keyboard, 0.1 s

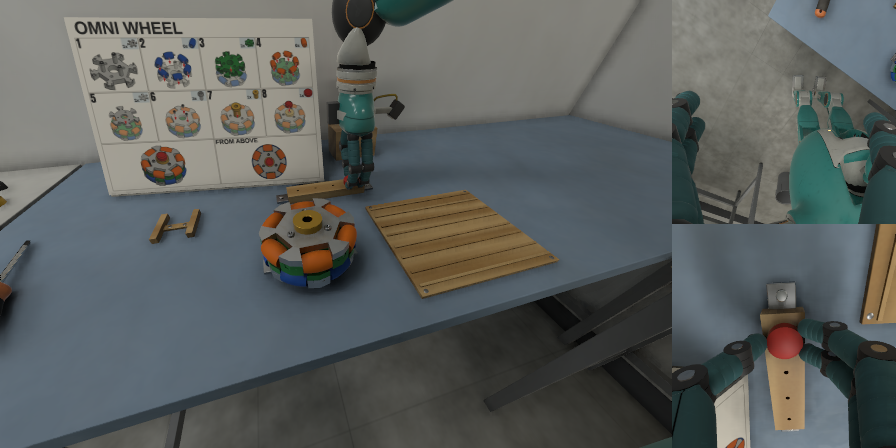R 31 215 396, 0 100 0, 26 0 -97, 25, tips 0 -22 146, 12 19 147, -12 20 147. L -349 -204 -78, 0 100 0, 70 0 71, 126, tips 0 75 145, 12 -74 147, -12 -74 147. Base. Head -46 41. Camera 247, 0 65 76, 100 0 0

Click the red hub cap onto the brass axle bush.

R> x1 thumb 0 2 0 index 0 3 0
